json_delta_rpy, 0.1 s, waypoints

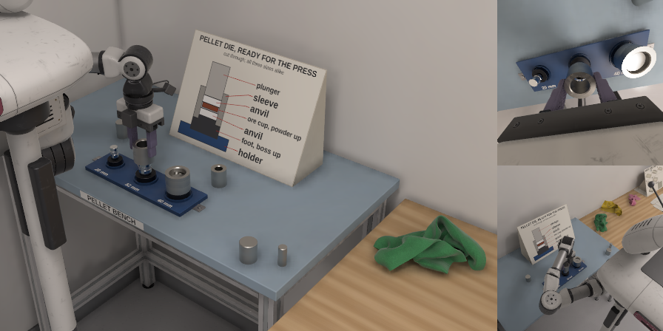R 552 53 104, 0 1 -100, 1 -100 -1, 50. Base. Camera -449 -1058 992, 66 52 -54, 62 -79 0

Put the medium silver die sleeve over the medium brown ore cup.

{"arm": {"position": {"x": -0.3, "y": -0.4, "z": -4.3}, "rotation": {"roll": 0.1, "pitch": -0.1, "yaw": 0.8}, "grip": 0.37}, "base": {"forward": -0.2, "left": -0.3, "turn_left": 0.0}}
